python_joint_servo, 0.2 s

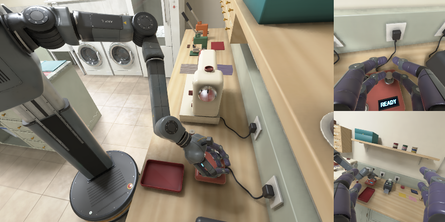R joints -16 29 11 144 -93 52 -142, 463 -48 502, 54 84 -7, 83 -51 24, 151, tips 22 -87 176, 22 87 176, -22 87 176, -22 -87 176. L joints 51 76 -93 99 2 -49 -159, 677 550 104, 66 43 -62, 55 -84 0, 11, tips 22 16 176, 22 -15 176, -22 -17 176, -22 17 176. Torso joints 831. Camera 809 275 695, -62 34 -71, 55 83 -10
right.servo_j([-0.276, 0.509, 0.192, 2.505, -1.615, 0.901, -2.480])
right.gripper.move(0.151)
right.move_thumb(0.022, -0.087, 0.176)
right.move_index(0.022, 0.087, 0.176)
right.move_middle(-0.022, 0.087, 0.176)
right.move_ring(-0.022, -0.087, 0.176)
left.servo_j([0.898, 1.332, -1.631, 1.730, 0.035, -0.847, -2.777])
left.gripper.move(0.011)
left.move_thumb(0.022, 0.016, 0.176)
left.move_index(0.022, -0.015, 0.176)
left.move_middle(-0.022, -0.017, 0.176)
left.move_ring(-0.022, 0.017, 0.176)
torso.move(0.831)

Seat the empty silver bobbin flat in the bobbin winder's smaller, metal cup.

left.servo_j([0.883, 1.318, -1.635, 1.710, 0.013, -0.840, -2.752])
left.move_thumb(0.022, 0.016, 0.177)
left.move_middle(-0.022, -0.002, 0.171)
left.move_ring(-0.022, 0.003, 0.171)
